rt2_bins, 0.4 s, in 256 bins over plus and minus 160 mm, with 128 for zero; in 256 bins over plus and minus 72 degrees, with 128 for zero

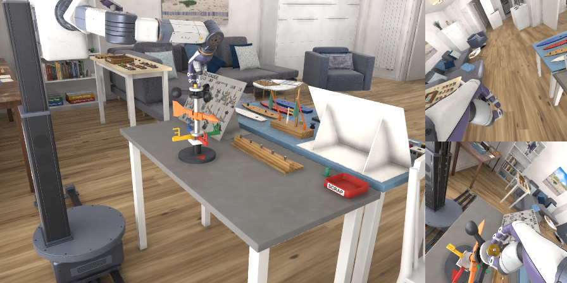R 441 -469 315, 0 -1 -100, 8 100 -1, 20, tips 13 28 124, 24 63 125, 6 63 124, -10 43 56, -22 42 51. L 418 402 513, 5 -13 -99, -94 -35 0, 0, tips 15 -38 125, 16 -56 126, 6 -44 74, -10 -40 66, -22 -39 59. Base. Camera -224 -1683 598, 49 80 -36, 85 -52 0

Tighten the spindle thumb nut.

0 129 127 128 128 128 117 240 129 130 127 128 127 128 128 128 127 128 128 128 128 128 128 128 128 128 128 128 128 254 128 128 128 128 128 128 128 128 128 128 128 128 128 128 128 128 128 128
